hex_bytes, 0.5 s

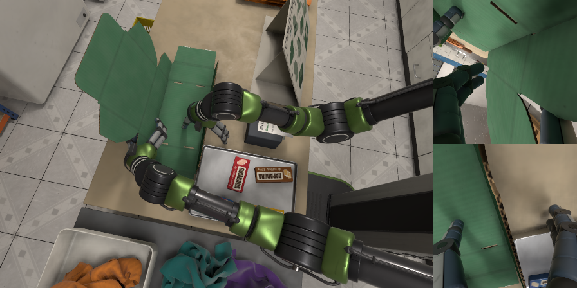R 0 706 297, 7 100 -3, 95 -8 -31, 126, tips 0 -75 145, 12 74 147, -12 73 146. L -179 659 284, -3 41 91, -91 36 -19, 51, tips 0 28 148, 12 -39 146, -12 -41 147. Base. Camera 727, 5 94 34, 100 -5 0

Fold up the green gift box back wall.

81E8296388008008000008007FF7F980080080080080080086884473180680D7C592B80083E7F680082280080082E801804801802
